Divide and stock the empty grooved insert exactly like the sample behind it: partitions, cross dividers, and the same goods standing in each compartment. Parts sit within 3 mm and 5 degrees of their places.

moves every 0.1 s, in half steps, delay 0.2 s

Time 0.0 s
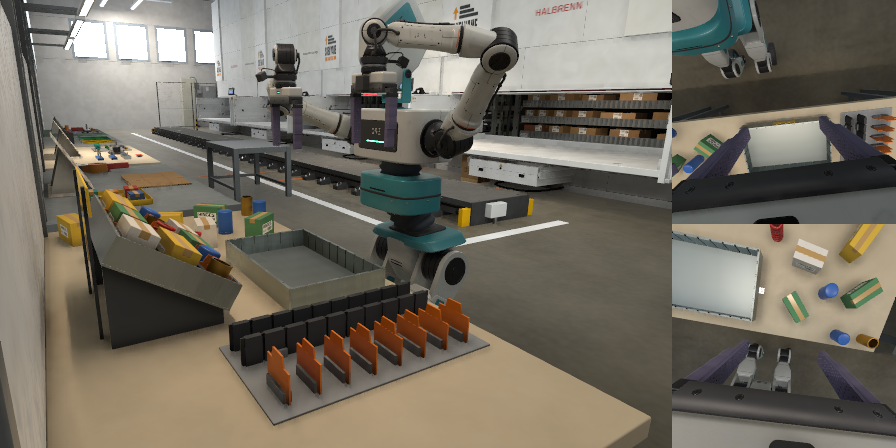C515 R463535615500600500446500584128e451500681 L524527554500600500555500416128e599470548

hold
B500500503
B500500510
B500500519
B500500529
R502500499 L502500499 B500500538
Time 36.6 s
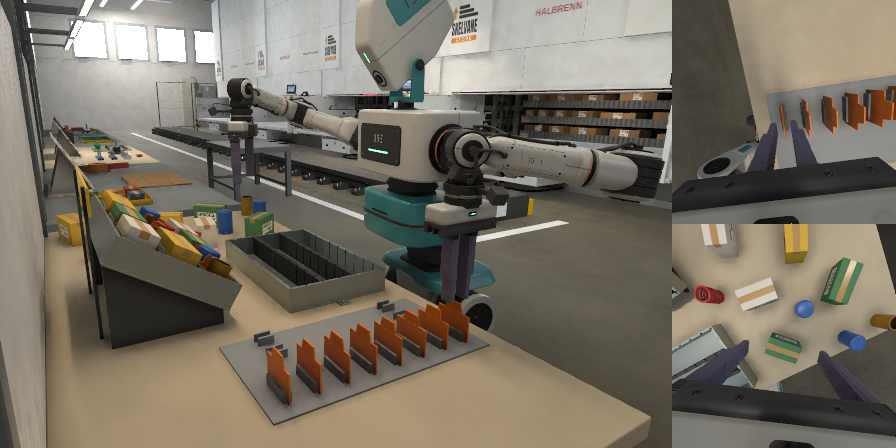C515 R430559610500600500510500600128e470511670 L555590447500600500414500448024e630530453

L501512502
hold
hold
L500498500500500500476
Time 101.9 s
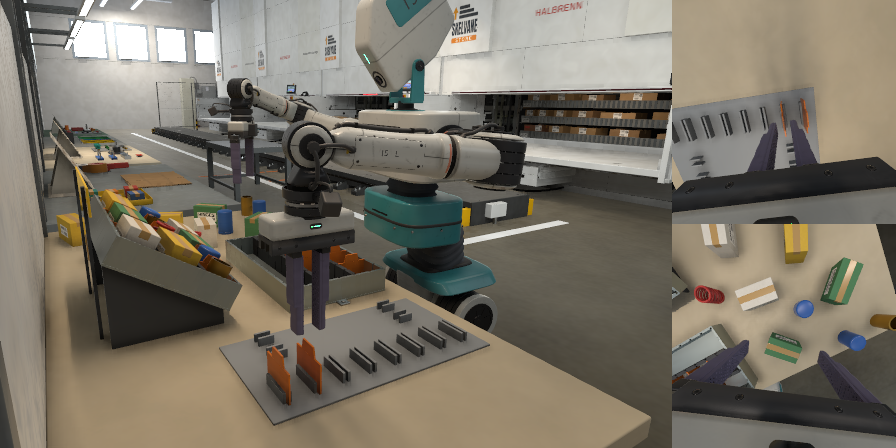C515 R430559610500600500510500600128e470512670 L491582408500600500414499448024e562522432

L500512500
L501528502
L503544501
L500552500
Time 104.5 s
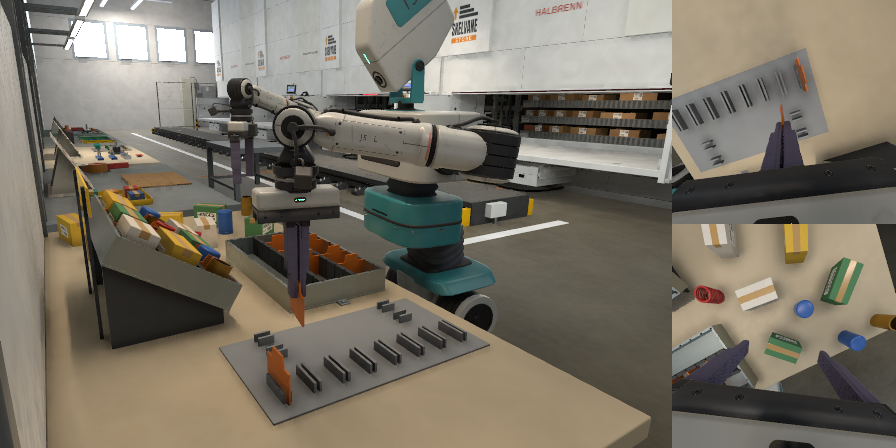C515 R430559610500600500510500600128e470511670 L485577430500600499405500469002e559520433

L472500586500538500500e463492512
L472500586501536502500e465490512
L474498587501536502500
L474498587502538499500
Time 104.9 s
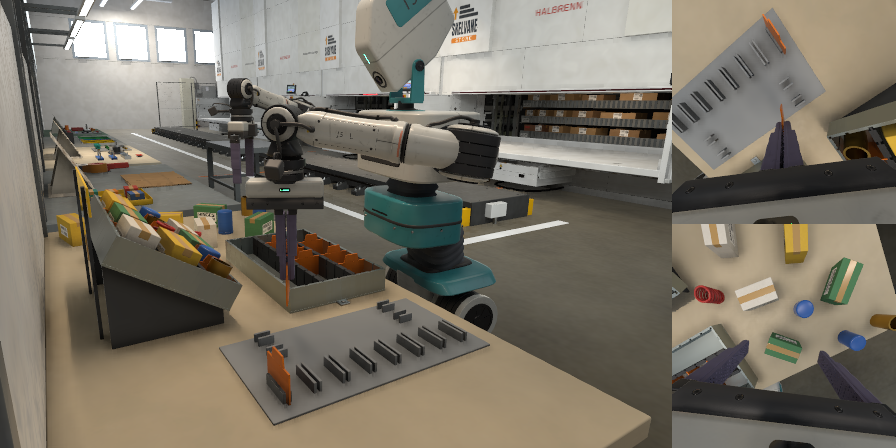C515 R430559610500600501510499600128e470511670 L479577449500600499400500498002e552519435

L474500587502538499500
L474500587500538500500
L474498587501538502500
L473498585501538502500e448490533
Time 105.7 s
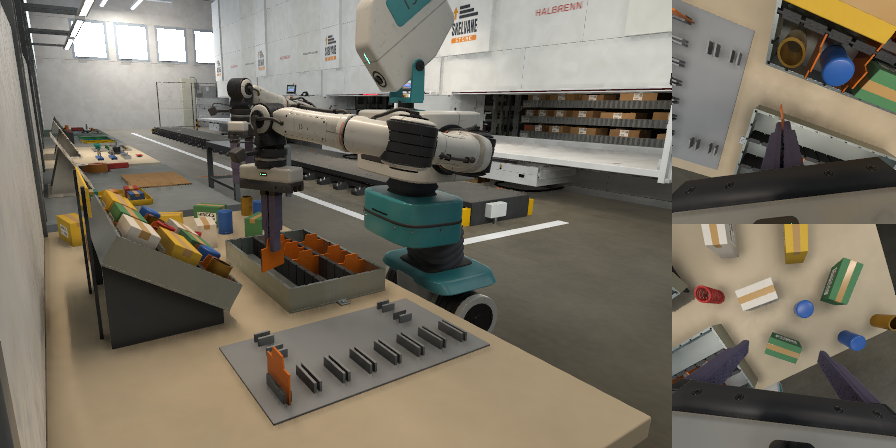C515 R430559610500600501510499600128e470511670 L467576488500600499415500553002e529517447

L474498587500538500500e450494553
L472500591500536500500e450492560
L471500594501532502500e452496563
L475508584501522502500e457502563
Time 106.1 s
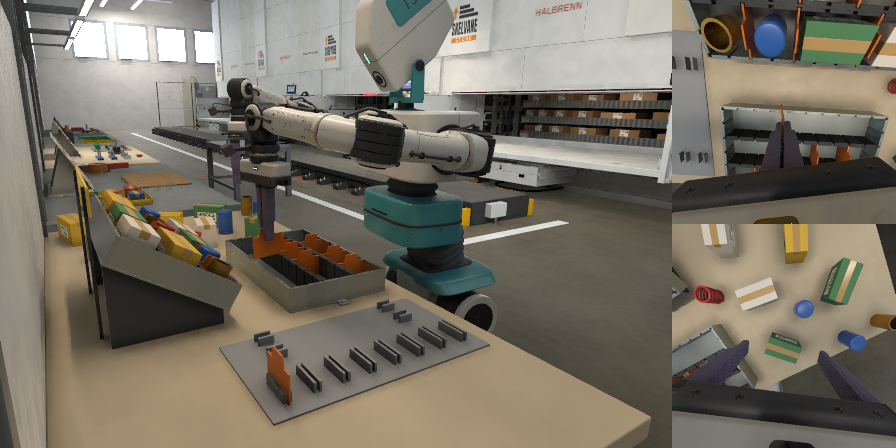C515 R430559610500600501510499600128e470511670 L461576510501600500437501578002e514516462

L479516568501510502500
L488520538501504502500
L496518512
L500514500
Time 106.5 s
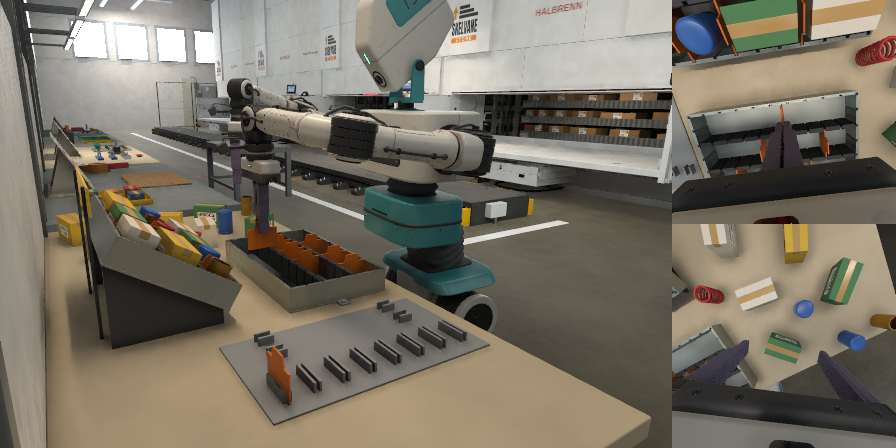C515 R430560610500600501510499600128e470511670 L456578526500600500448500586002e508517471

hold
L500502500
hold
hold
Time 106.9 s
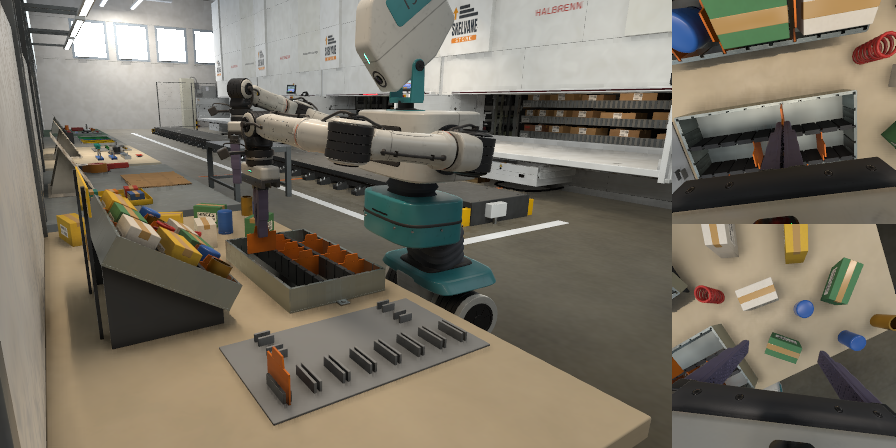C515 R430559610500600500510500600128e470511670 L456581527500600500449500586002e507519472

L499504498
L499506498
L500512500
L500520500
L500534500
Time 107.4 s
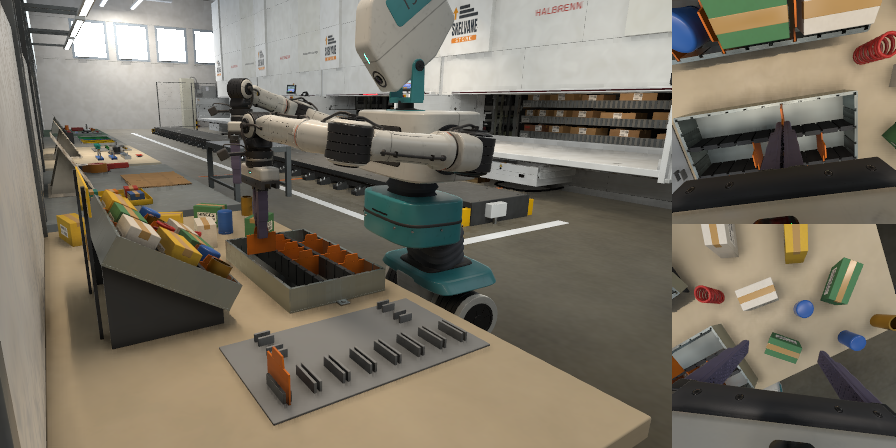C515 R430559610500600500510500600128e470511670 L456582527500600500449500586002e507519472

L500544500
L500538500500498500500
L500526500
L498520501500500500500
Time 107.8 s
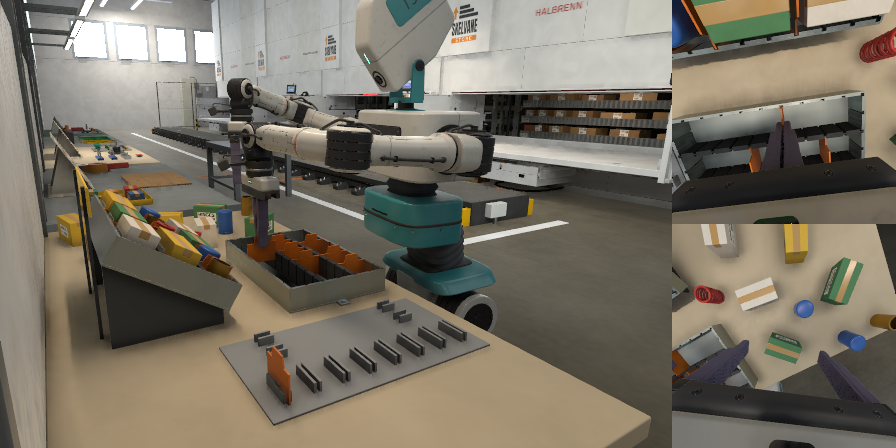C515 R430559610500600500510500600128e470511670 L456589527500600500449500586002e507523472

L500520500
L500514500
L500508500
hold
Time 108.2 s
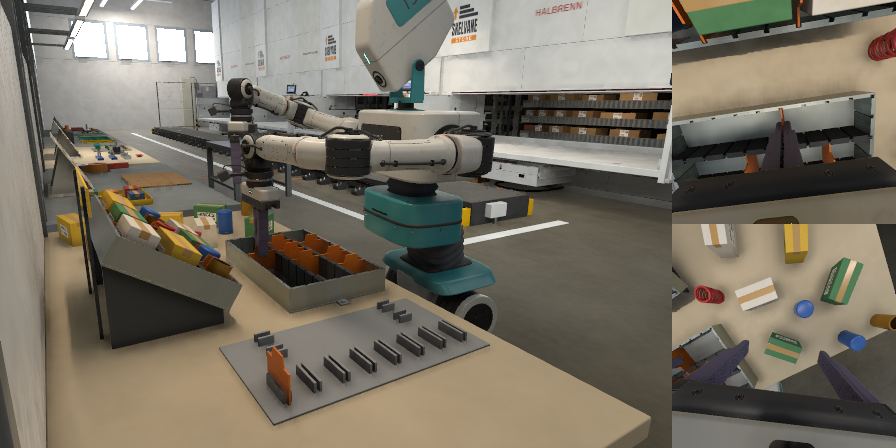C515 R430559610500600500510500600128e470511670 L456594527500600500448500586002e507526472

hold
L500502500500500500522
hold
hold
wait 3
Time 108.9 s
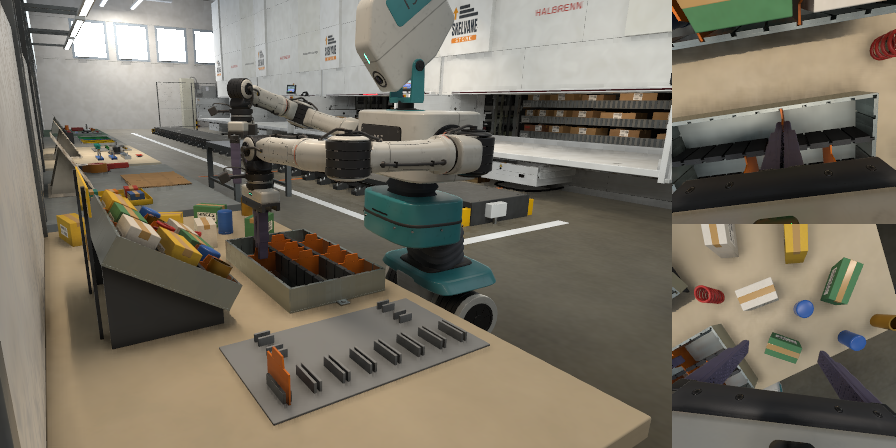C515 R430559610500600500510500600128e470511670 L456595527500600500448500586002e507526472

L500498500
L500482500e502482499
L501462497
L503438486
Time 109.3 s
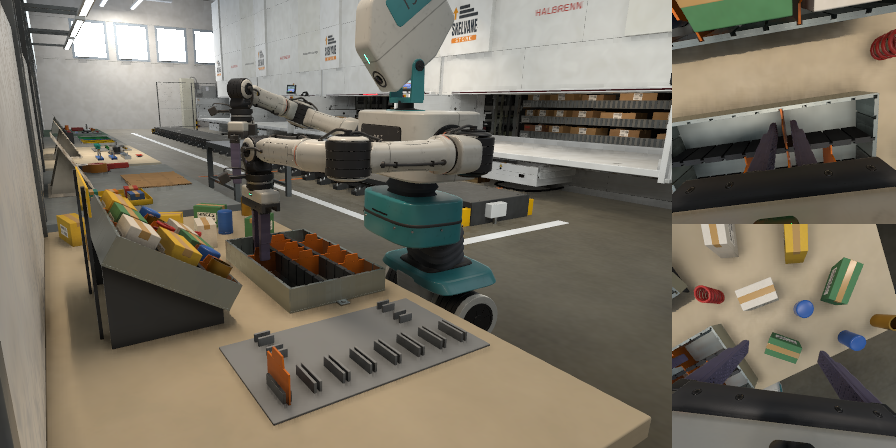C515 R430559610500600500510500600128e470511670 L456595527500600500448500586024e507526472

L507422470500498500500
L513436438500488500500
L517464411499478498500
L519486403501468497500e548494437
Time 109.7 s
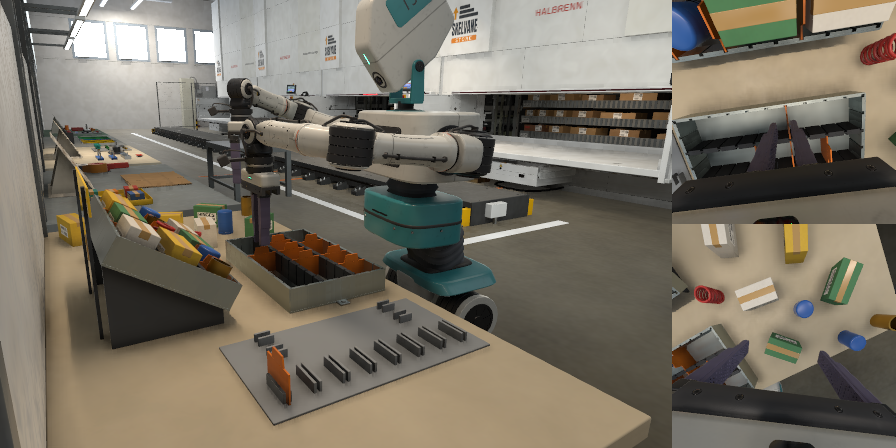C515 R430559610500600500510500600128e470511670 L456583524500600500448500585024e509519469

L519496406502464499500e550496440
L520500407500462500500e548496449
L520500407499462498500
L518500408499462498500
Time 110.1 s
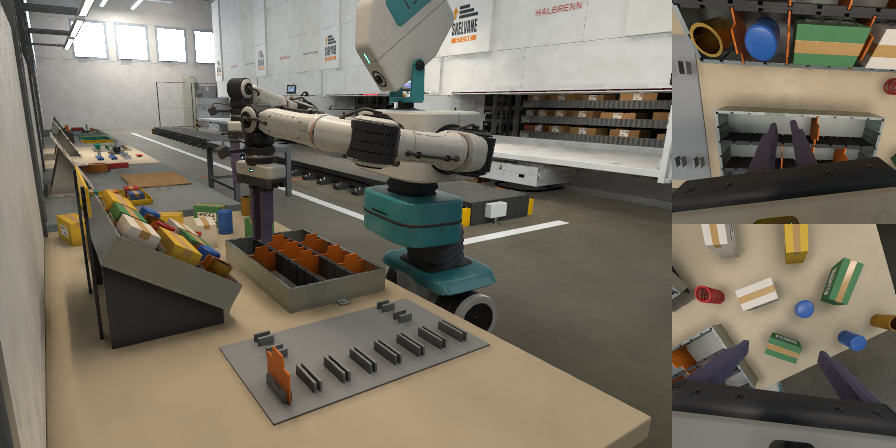C515 R430559610500600500510500600128e470511670 L460577503500600501430499572024e519517456

L518500408500462500500
L518500408500462500500
L520500407497462499500
L520500407497464499500e542500473
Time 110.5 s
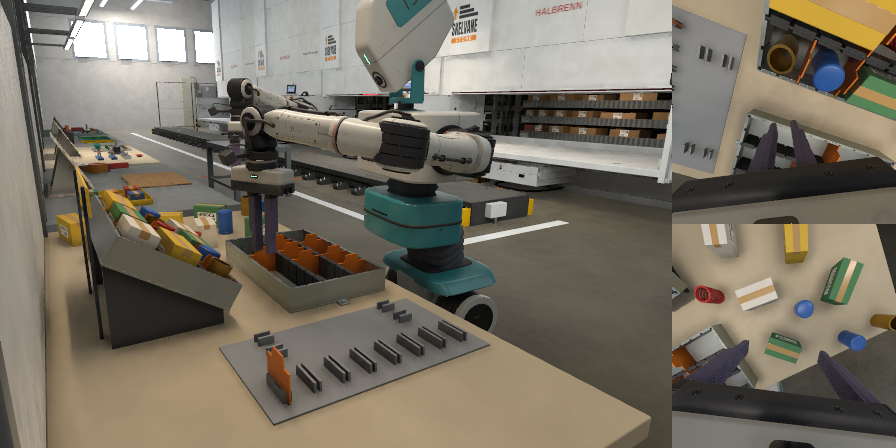C515 R430559610500600500510500600128e470511670 L464577483500600501412499548024e530518446

L518500408500464500500e540496477
L518500408500462500500e539498480
L518500408500462500500e534502483
L518500408499462498500e534502486
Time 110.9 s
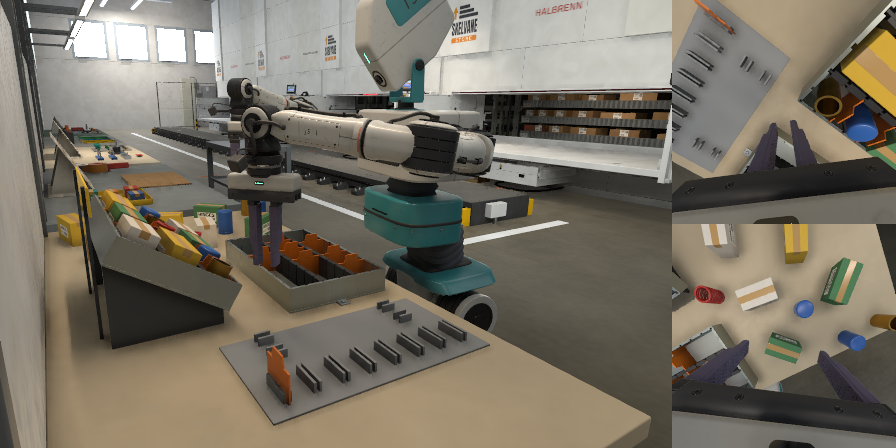C515 R430559610500600500510500600128e470511670 L468577463500600500402500521024e540518440

L520500407497462499500e526502488
L520500407498462501500e524502490
L517500407500462500500e517500494
L517498407500462500500
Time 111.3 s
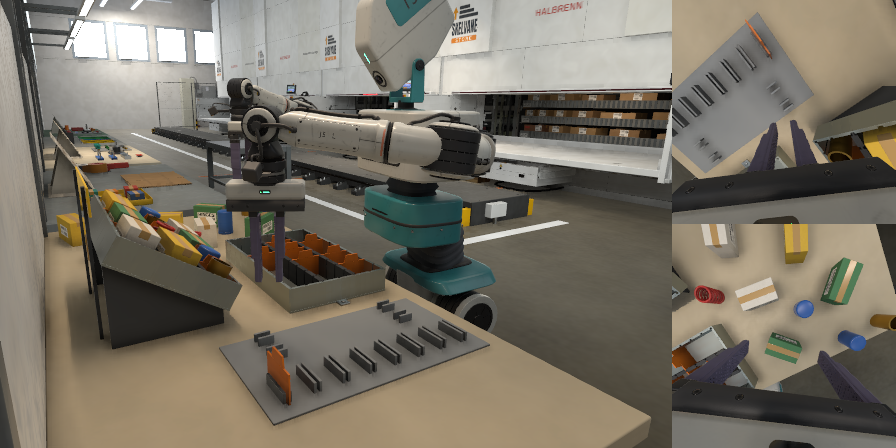C515 R430559610500600500510500600128e470511670 L472577442500600500400500492024e547519436

L518498408497464499500
L520500405497466499500
L519502403498468501500
L515510415498478501500
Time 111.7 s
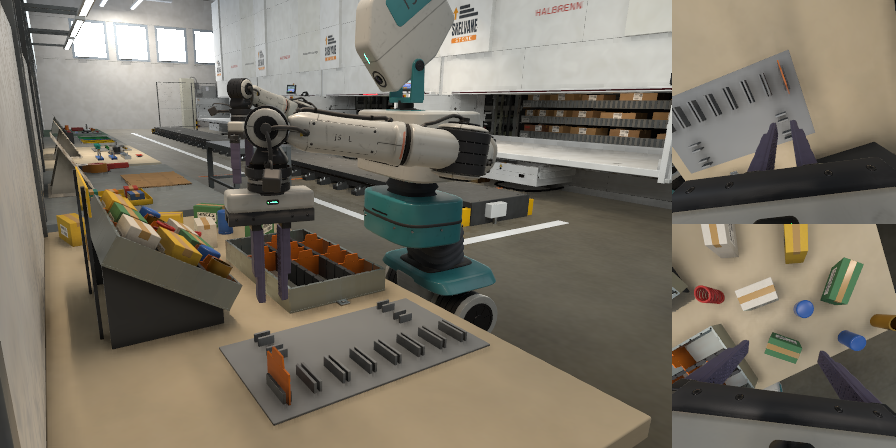C515 R430559610500600500510500600128e470511670 L476577421500600501407500464024e550519435

L512518433
L505520464497498499500
L500518488
L498514501
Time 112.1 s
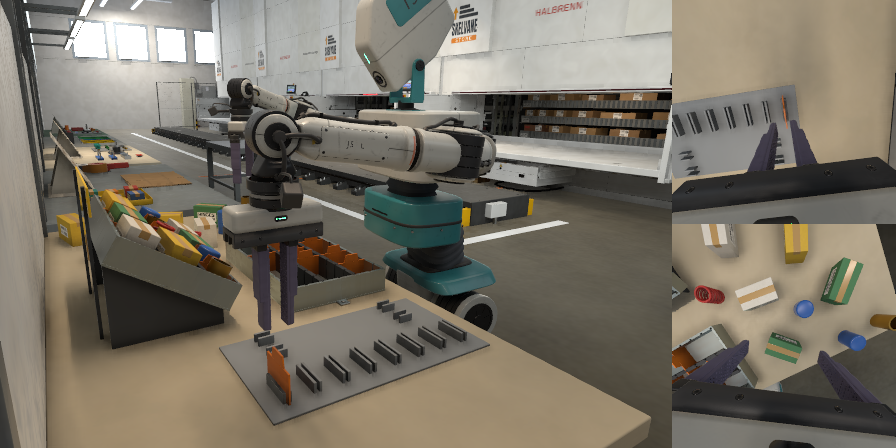C515 R430559610500600500510500600128e470511670 L480579403500600501414500449024e547521436

L498508501
hold
L500500500
hold
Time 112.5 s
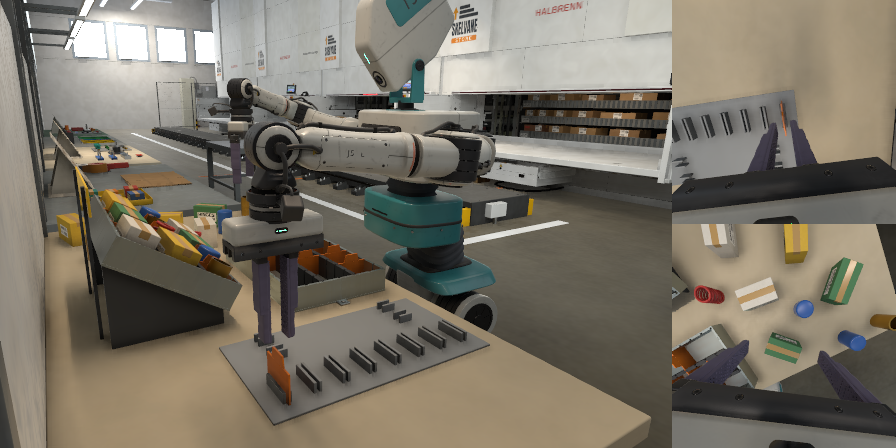C515 R430559610500600500510500600128e470511670 L480582402500600500414500448024e547522436

hold
L500514500
L503528501
L503544501e505510497
L501552502
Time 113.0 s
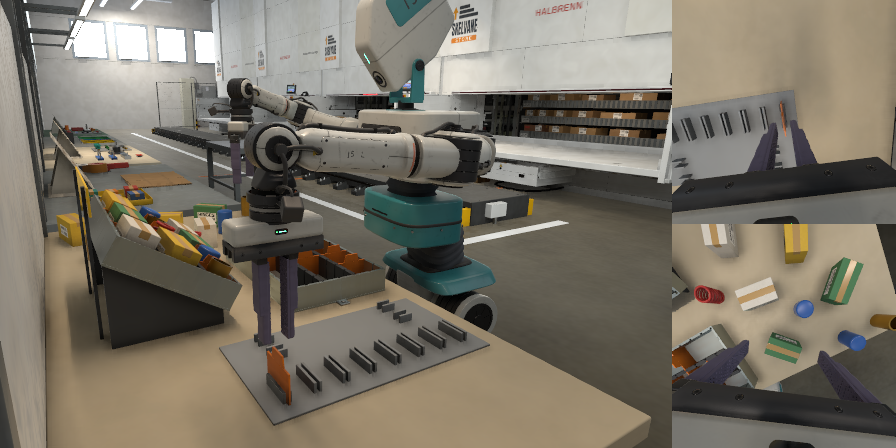C515 R430559610500600500510500600128e470511670 L480583402500600500414500448024e547522436

L500542500
L500528500
L500512500
hold
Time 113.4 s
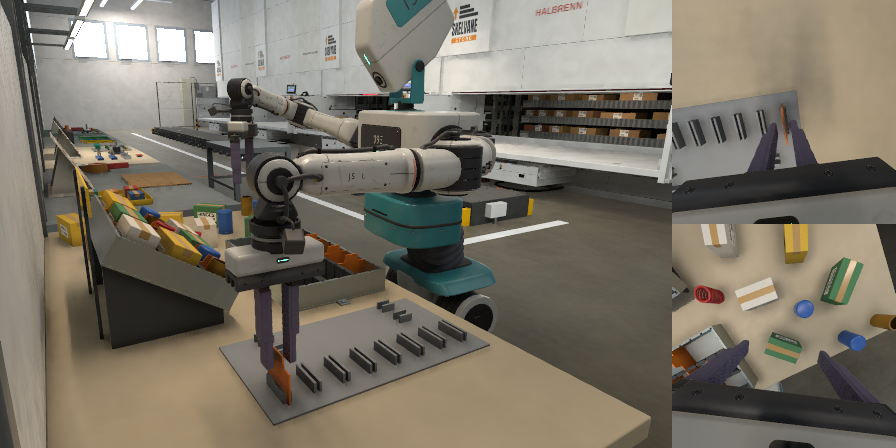C515 R430559610500600500510500600128e470511670 L481593402500600500414500448024e548525436

L500500500
L500500500500500500476
hold
hold
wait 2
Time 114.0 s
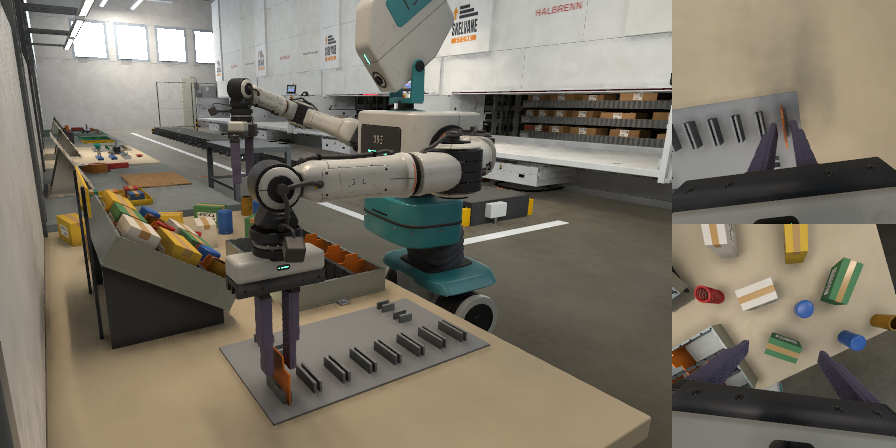C515 R430559610500600500510500600128e470511670 L481595402500600500414500448024e548526436

hold
L500498500
L500484500
L499468503
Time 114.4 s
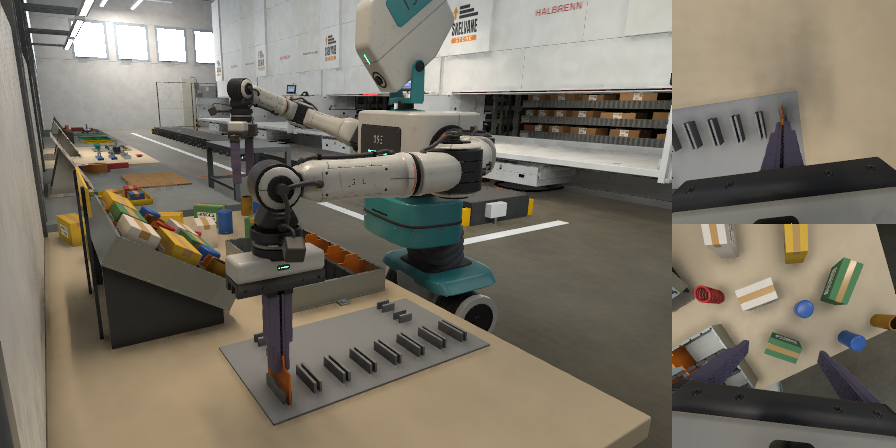C515 R430559610500600500510500600128e470511670 L481595402500600500414500448002e548526436

L499446513
L497432525500504500500
L494440551500514500500
L494456573502524499500
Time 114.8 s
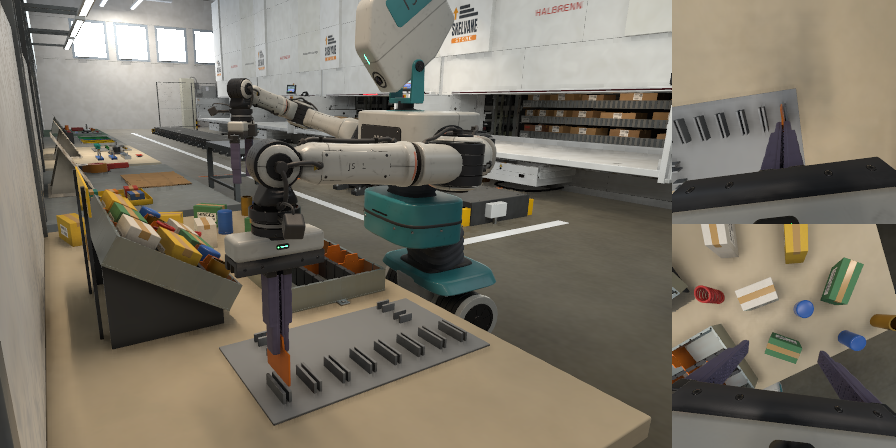C515 R430559610500600500510500600128e470511670 L480584405500600499414499449002e549522435

L494474577502532499500
L495488574502536499500e508490497
L494496573502538499500
L493498571503538501500
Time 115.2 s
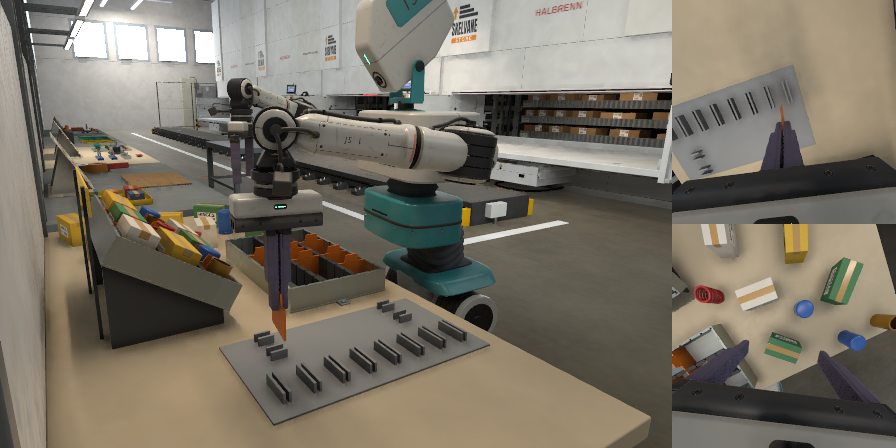C515 R430559610500600500510500600128e470511670 L479577419500600499406500467002e552520435

L493500571503536501500
L493500571500536500500
L494498573500538500500
L494498573502536499500
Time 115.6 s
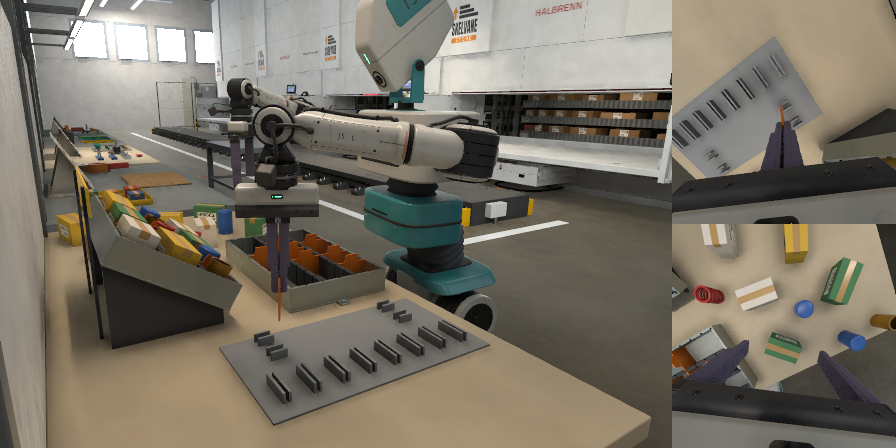C515 R430559610500600501510499600128e470511670 L478577434500600500400500495002e552520434

L493500571502536499500e487492506
L493500571502538499500
L491498572500536500500
L494500573500536500500
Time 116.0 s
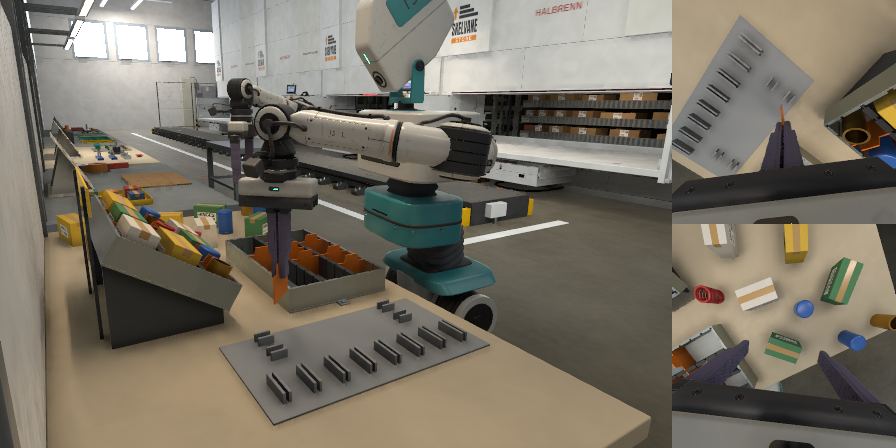C515 R430560610500600501510499600128e470511670 L476577450500600499403500523002e550519435

L493500571502538499500
L493498571503538501500
L493498571501536502500
L493500571500536500500e470490516
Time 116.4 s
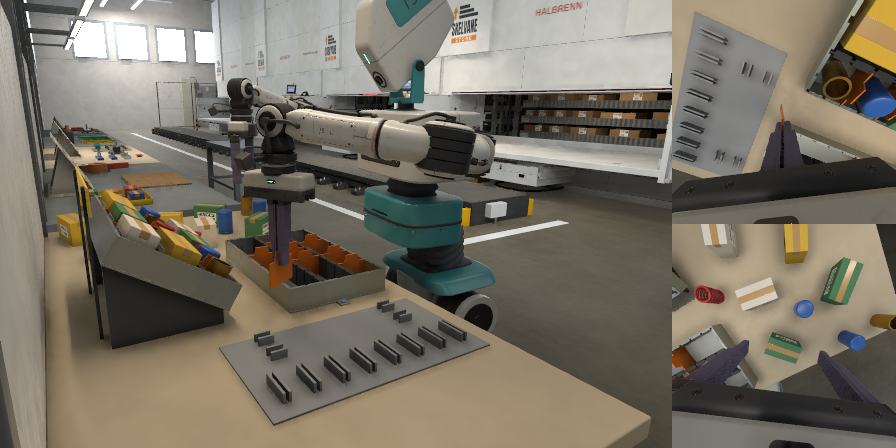C515 R430559610500600500510500600128e470511670 L475577466500600500413500550002e544519438

L493500571500536500500e465490520
L494498573500536500500
L493500575502536499500
L492502578502534499500
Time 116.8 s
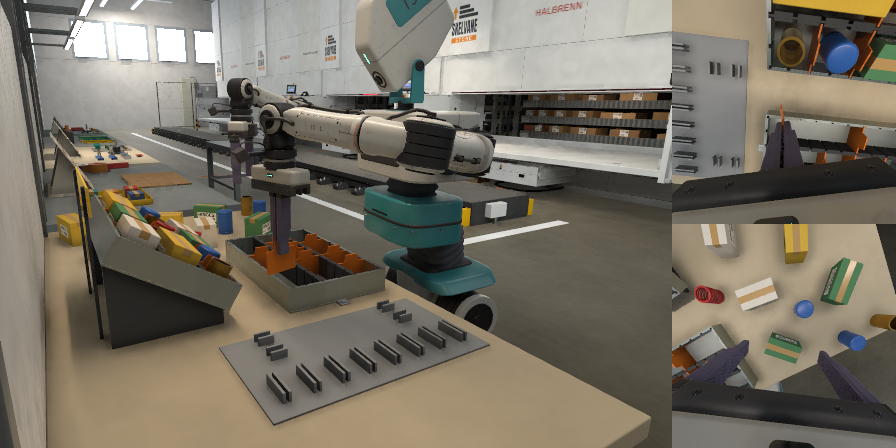C515 R430559610500600500510500600128e470511670 L473576482499600499431500572002e537517441

L492508574500524500500
L494516563500512500500
L496520535
L497518511
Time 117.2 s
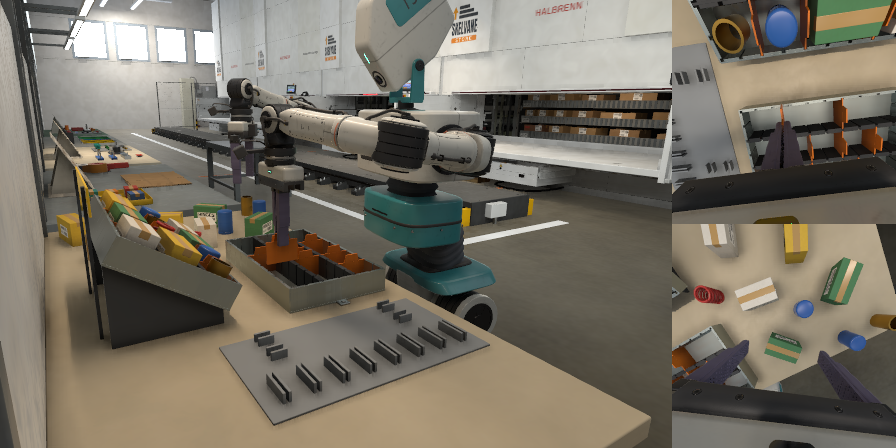C515 R430559610500600501510499600128e470511670 L472578498500600499448501585002e528518448

L500512500
L502506499501500502500
L500502500
hold
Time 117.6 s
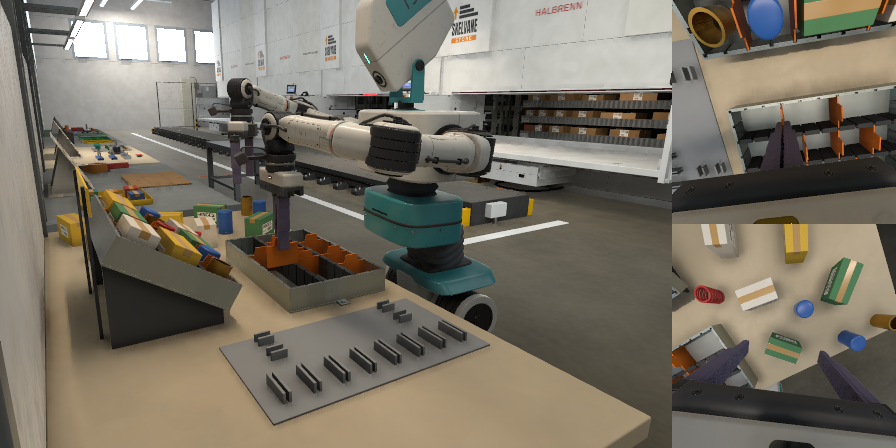C515 R430559610500600500510500600128e470511670 L471581501500600500448500586002e525519450

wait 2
L500504500
L498508501499500498500
L498514501
L500520500e500502500
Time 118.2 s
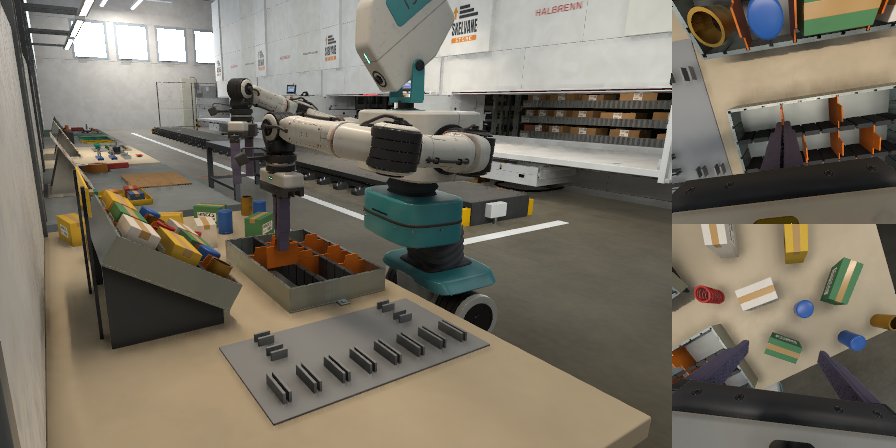C515 R430559610500600500510500600128e470511670 L471581501500600500448500586002e525520449

L502532499
L500542500
L499538498
L500528500
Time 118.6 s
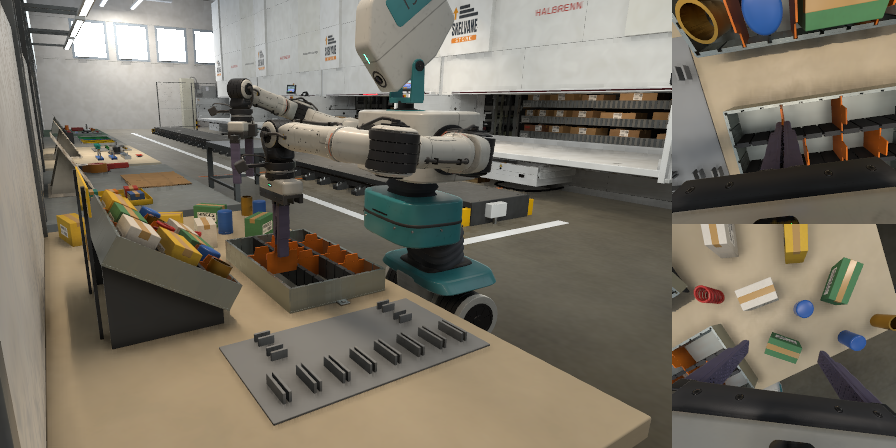C515 R430559610500600500510500600128e470511670 L471586501500600499448501586002e525521450

L500522500
L500520500
L500514500
L500508500
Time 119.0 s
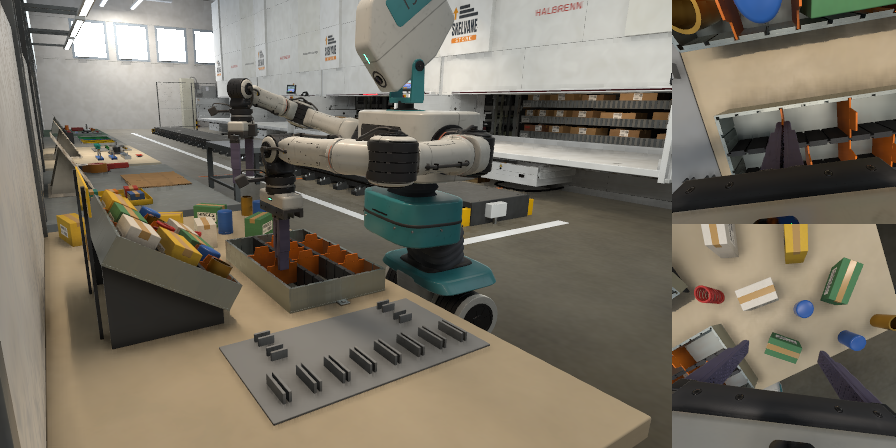C515 R430559610500600500510500600128e470511670 L471594501500600500448501586002e525525449

hold
hold
R490508506500502500488 L500502500502500499522
R476520515500504500460 L500500500
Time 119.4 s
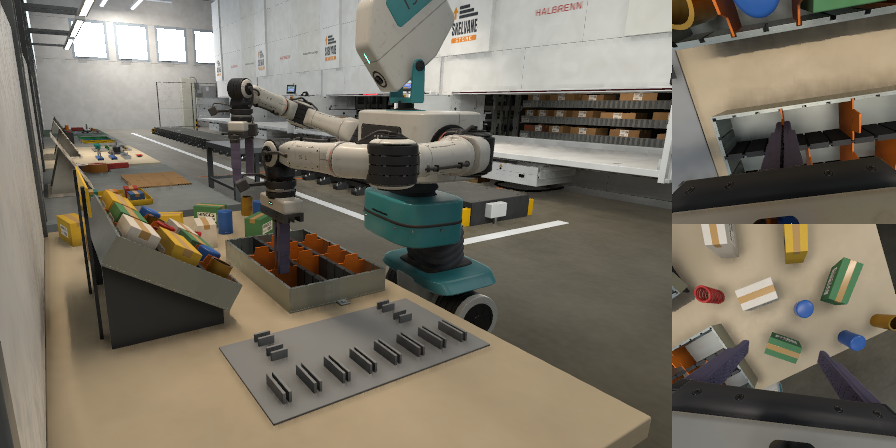C515 R430559610500600500510500600128e470511670 L471595501500600499448501586002e525526449

R459536526500508500460 L500488500
R444548535498512501460 L502468499
R437556542498516501465 L506440494
R437558542500516500500 L516422485e519458488
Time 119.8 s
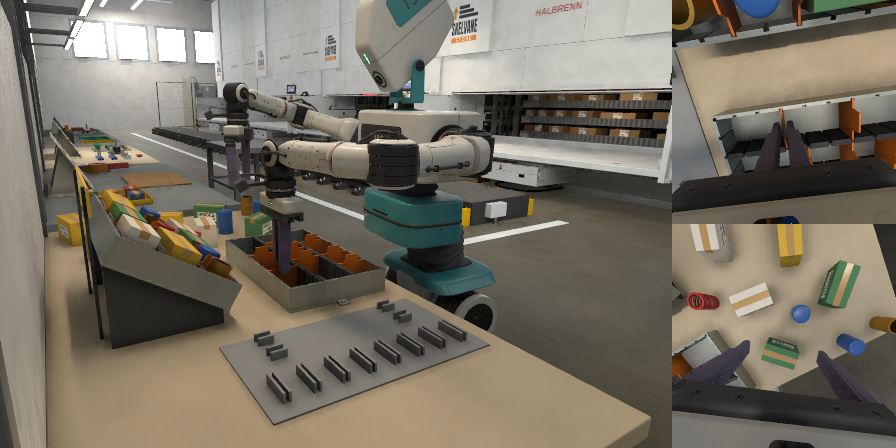C515 R425564613500600501513499599113e470513670 L471594501500600500448500586023e525526449

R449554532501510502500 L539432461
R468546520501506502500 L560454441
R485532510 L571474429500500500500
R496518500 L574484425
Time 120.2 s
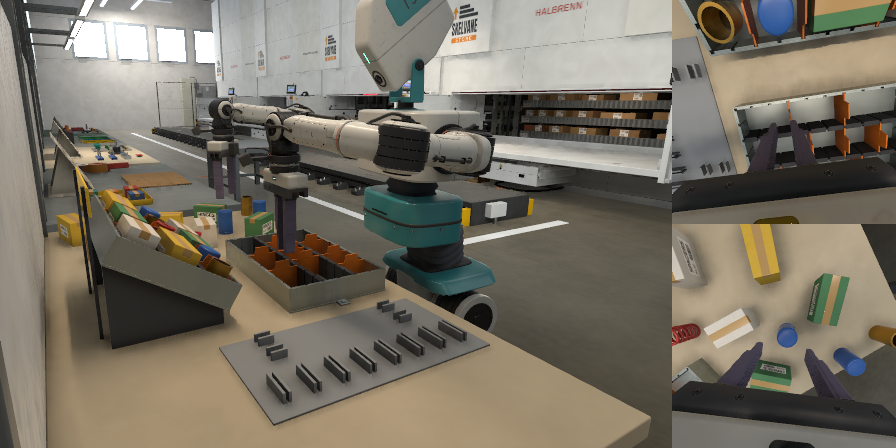C515 R413576621501600500523500597078e469516670 L475580497500600500448500586024e530518446

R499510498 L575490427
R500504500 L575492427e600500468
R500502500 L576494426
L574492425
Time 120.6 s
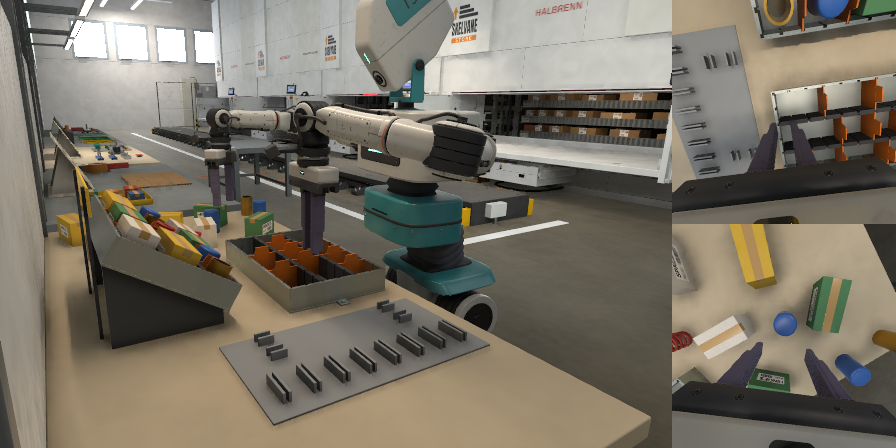C515 R411581623501600500524500597078e469518670 L493575479499600500448499586024e556519433

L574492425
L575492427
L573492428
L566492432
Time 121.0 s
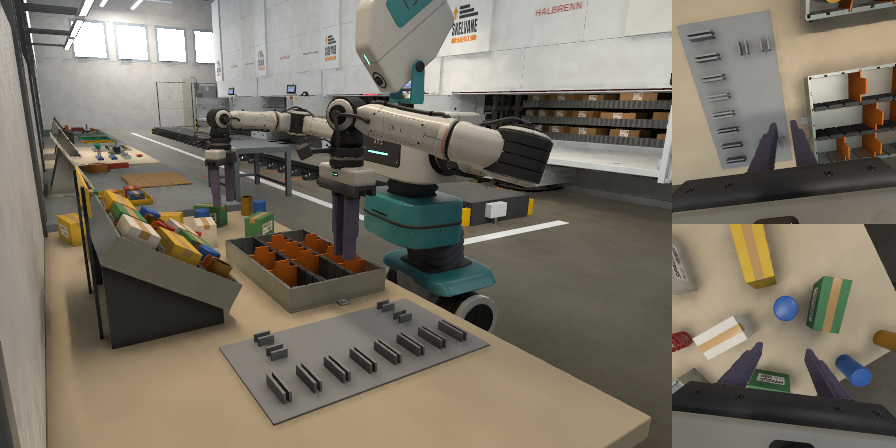C515 R411581623500600500524500597078e469518670 L508573465499600500448499586024e574521431

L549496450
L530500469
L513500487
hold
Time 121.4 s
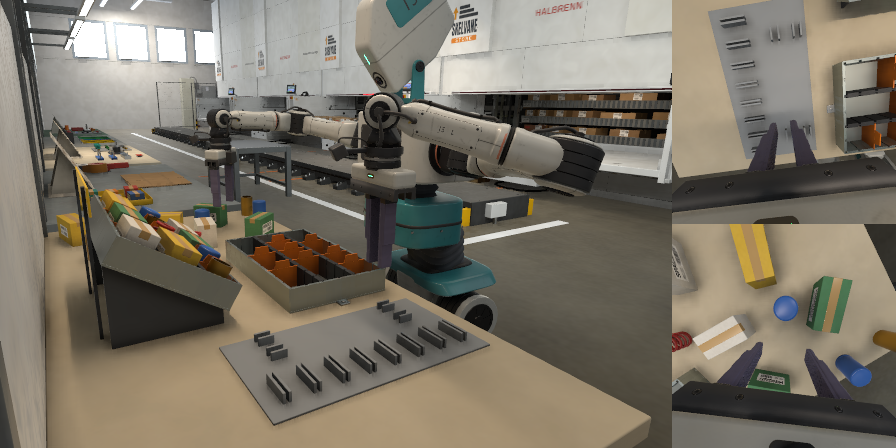C515 R411581623500600500524500597078e469518670 L522572451499600501448499586024e592524432

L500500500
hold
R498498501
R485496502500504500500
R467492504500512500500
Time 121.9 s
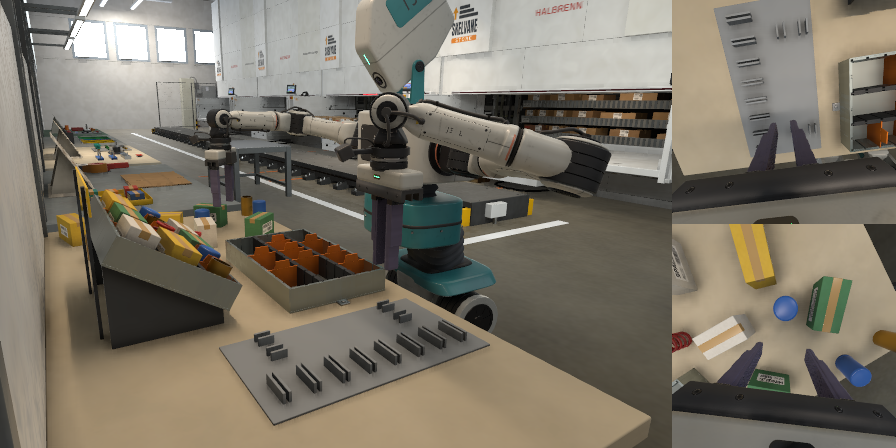C515 R411581623500600500524500597078e469518670 L524572449500600500448500586024e594525433

R448488507500524500500
R433484509500532500500
R432492508500528500500
R440504507501520502500e472492456
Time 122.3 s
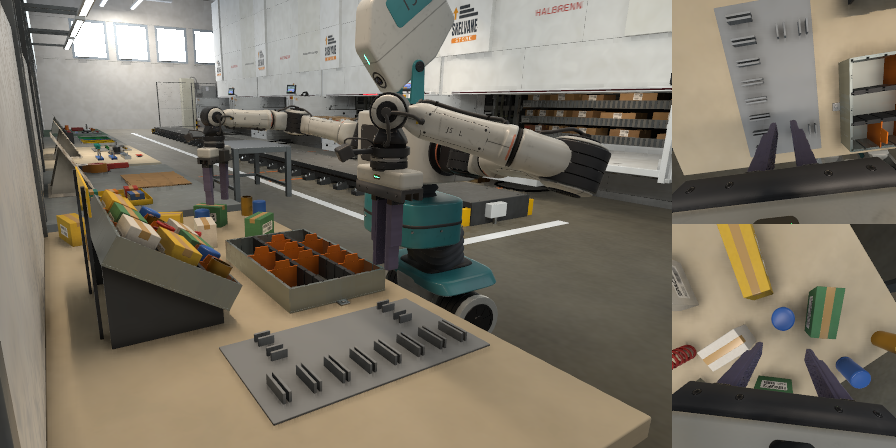C515 R404580624500600500534500594078e465517666 L524572449500600500448500586024e594525433

R465512505e485494476
R488516503499504503500
R498512501
R500506500
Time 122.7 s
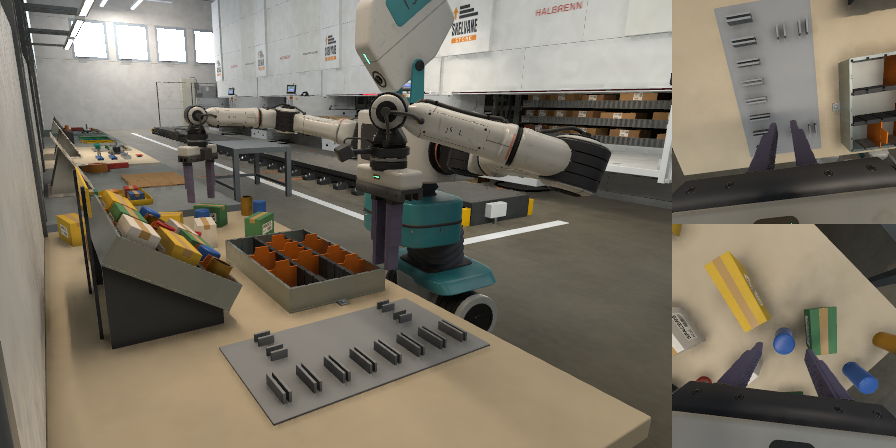C515 R392580625501600500548499588078e459516657 L523572449500600500448500586024e594524433

hold
hold
hold
R500510500
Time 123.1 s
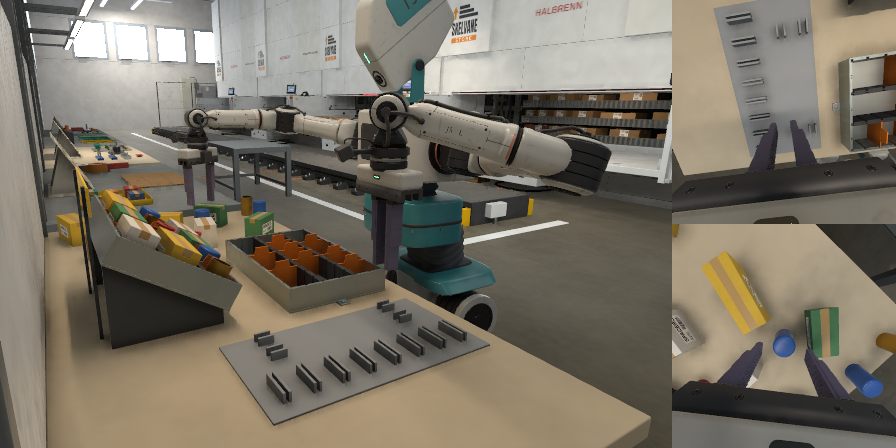C515 R392581625500600500549500587078e460516657 L523572449500600500448500586024e594524433

R499524498
R499536498
R500542500
R500534500
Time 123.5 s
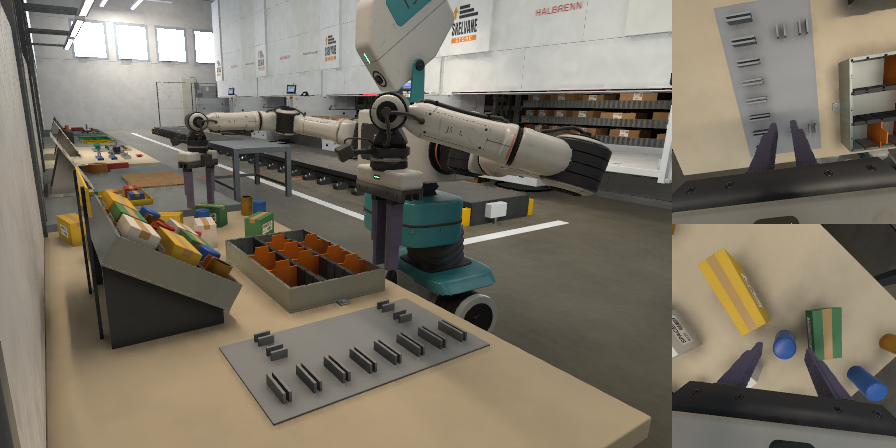C515 R391585625500600500549500587078e460517657 L523572449500600500448500586024e594524433

R500522500
R498510501
hold
hold
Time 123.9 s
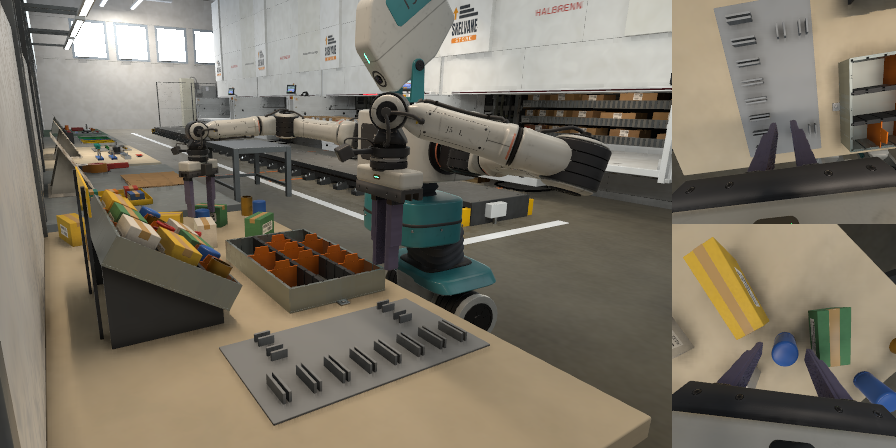C515 R391591625500600500549500587078e459520657 L523572449500600500448500586024e594524433

R500500500500500500460
R500500500502500499460
R500500500502500499460
hold
R502500499500500500460
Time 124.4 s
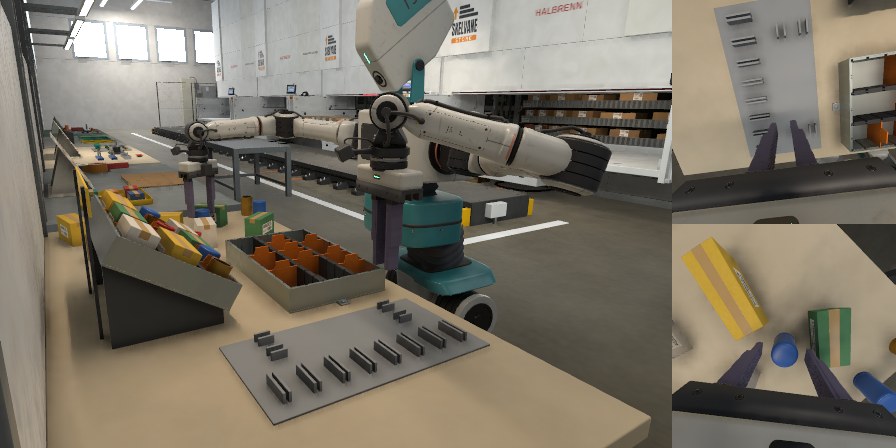C515 R391591625500600500549500587070e459520657 L523572449500600500448500586024e594524433

R502500499498500501460
R500498500500500500490
R500482500500500500490
R500462500500500500490
